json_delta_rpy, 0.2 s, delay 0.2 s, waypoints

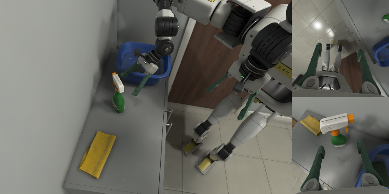R 556 -440 162, 64 -11 -76, -17 -99 0, 114. L 430 -57 372, 0 0 -100, 0 -100 0, 124. Camera 925 15 861, -45 -40 -80, -78 62 12

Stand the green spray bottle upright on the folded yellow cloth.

{"right": {"position": {"x": 11.1, "y": 1.2, "z": -3.1}, "rotation": {"roll": 0.0, "pitch": 0.3, "yaw": -5.3}, "grip": 0.89}, "left": {"position": {"x": -0.4, "y": 0.1, "z": 0.2}}}
